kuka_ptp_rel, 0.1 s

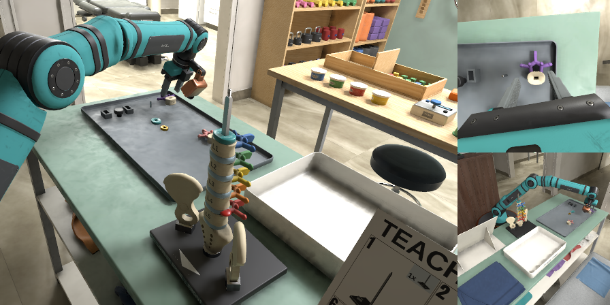R joints -29 42 55 23 78 100, 900 555 816, -11 37 -92, 96 26 -1, 56. Camera 337 -446 1268, 56 65 -52, 79 -60 10

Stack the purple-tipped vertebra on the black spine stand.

; hold
